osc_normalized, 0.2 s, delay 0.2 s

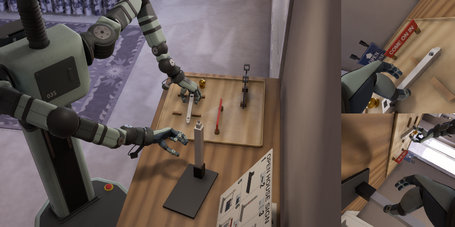R 439 253 866, 84 33 -42, -36 93 0, 52, tips 13 7 105, 20 71 105, 5 72 105, -9 34 55. L 190 535 780, 0 -1 -100, -76 -65 0, 39, tips 13 -14 105, 20 -64 106, 5 -65 106, -9 -33 55. Base. Camera 1237 -424 1918, -59 48 -65, 66 75 -5

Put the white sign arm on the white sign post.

[0.000, 0.000, 0.000, 0.000, 0.000, 0.000, -0.29, 0.000, 0.000, 0.000, 0.000, 0.000, 0.000, 0.000, 0.000, 0.000, 0.000, 0.000, 0.000, -0.002, 0.003, -0.035, 0.000, 0.000, 0.000, 0.47, 0.001, -0.024, 0.000, 0.000, 0.025, 0.000, 0.000, 0.026, 0.000, 0.000, 0.000, 0.000, 0.000, 0.000, 0.000]
